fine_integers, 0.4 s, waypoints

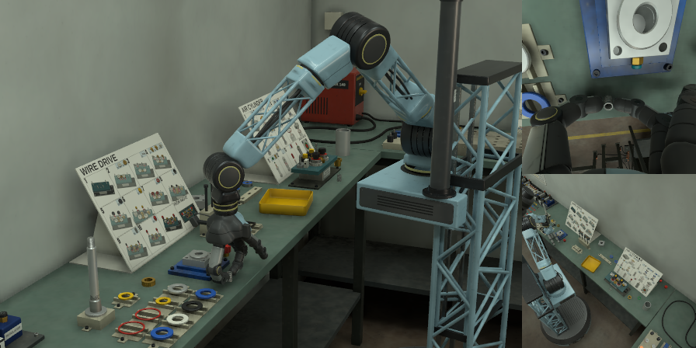R 287 679 11, 1 -6 -100, 10 -99 6, 15, tips 0 -21 158, 30 122 160, 0 17 160, -30 124 157. Base. Camera -812 2098 809, 55 -78 -28, -82 -57 -1
28673,67947,1146,30768,1568,45,1480,0,-2111,15778,3034,12187,15958,0,1699,16022,-3034,12429,15662,0,0,0

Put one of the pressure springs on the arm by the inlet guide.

28670,67944,1146,30767,1569,45,0,0,-1687,15560,3034,12187,15958,0,822,15618,-3034,12179,15862,0,-13,1
